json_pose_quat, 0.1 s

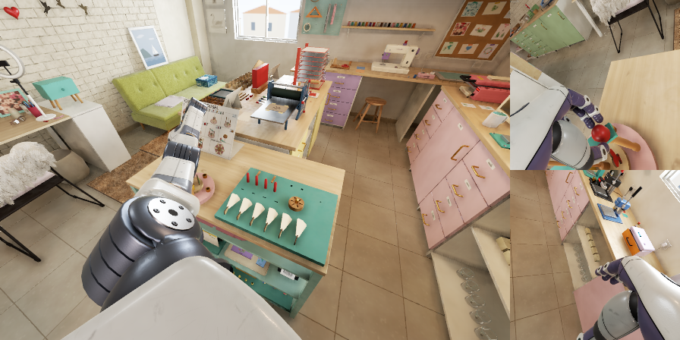R 514 -136 423, 0 0 -100, 96 -29 0, 96, tips 15 -12 123, 21 106 124, 4 106 125, -13 107 122, -28 104 102. L 289 841 203, 0 0 -100, 91 -42 0, 28, tips 15 -25 124, 24 -68 125, 6 -69 125, -10 -40 66, -22 -40 60. Head 51 42. Camera 102 65 720, 47 58 -67, 77 -63 0
{"right": {"position": [0.514, -0.136, 0.423], "rotation": [0.001, 0.805, 0.594, 0.001], "gripper": 0.096, "thumb": [0.015, -0.012, 0.123], "index": [0.021, 0.106, 0.124], "middle": [0.004, 0.106, 0.125], "ring": [-0.013, 0.107, 0.122], "little": [-0.028, 0.104, 0.102]}, "left": {"position": [0.289, 0.841, 0.203], "rotation": [0.001, -0.844, -0.537, 0.001], "gripper": 0.028, "thumb": [0.015, -0.025, 0.124], "index": [0.024, -0.068, 0.125], "middle": [0.006, -0.069, 0.125], "ring": [-0.010, -0.040, 0.066], "little": [-0.022, -0.040, 0.060]}, "head": [0.886, 0.733]}

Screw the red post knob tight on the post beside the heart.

{"right": {"position": [0.514, -0.137, 0.423]}, "left": {"position": [0.290, 0.841, 0.203], "rotation": [0.001, -0.844, -0.536, 0.001], "gripper": 0.022, "thumb": [0.015, -0.029, 0.124], "index": [0.024, -0.063, 0.125], "middle": [0.007, -0.064, 0.125], "little": [-0.022, -0.040, 0.059]}}
